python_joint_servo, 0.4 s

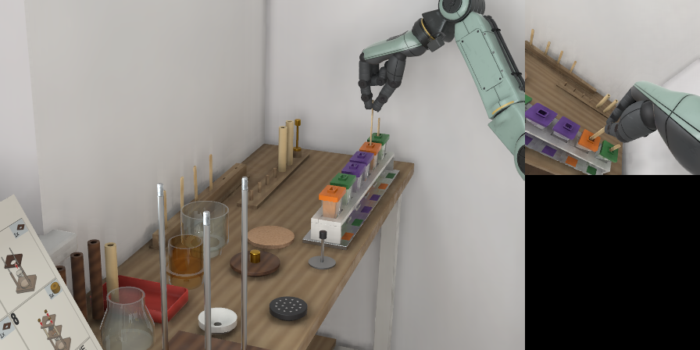R joints -10 4 132 24 -95 -26, 508 181 189, 14 9 -99, 68 72 16, 0, tips 20 49 148, 22 64 150, 8 54 76, -14 52 68. Torso joints 653. Base. Camera -1054 955 681, 88 -30 -35, -32 -95 1
arm.servo_j([-0.179, 0.078, 2.306, 0.417, -1.661, -0.448])
arm.gripper.move(0.000)
arm.move_thumb(0.020, 0.049, 0.148)
arm.move_index(0.022, 0.064, 0.150)
arm.move_middle(0.008, 0.054, 0.076)
arm.move_ring(-0.014, 0.052, 0.068)
torso.move(0.653)
base.move(0.000, 0.000, 0.000)

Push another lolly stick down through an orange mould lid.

arm.servo_j([-0.178, 0.060, 2.293, 0.417, -1.632, -0.460])
arm.move_thumb(0.023, 0.064, 0.143)
arm.move_index(0.024, 0.050, 0.145)
arm.move_middle(0.008, 0.053, 0.077)
arm.move_ring(-0.014, 0.051, 0.068)
